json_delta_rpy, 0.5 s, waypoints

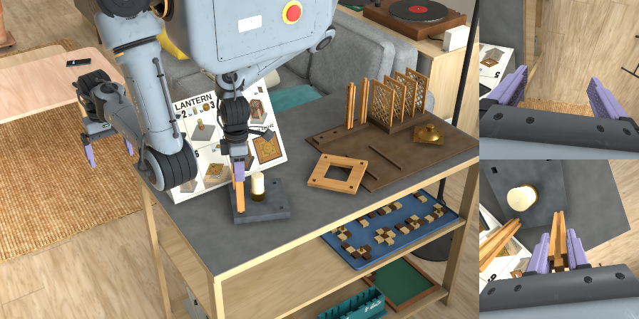R 157 -39 992, 0 0 -100, -93 38 0, 25. L 274 280 1109, 0 0 -100, 0 100 0, 94. Base. Camera -991 533 1966, 72 -36 -59, -48 -87 -5

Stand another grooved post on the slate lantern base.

{"right": {"position": {"x": 0.0, "y": 0.0, "z": -4.9}, "grip": 0.00}, "base": {"forward": 0.1, "left": 0.0, "turn_left": 0.0}}
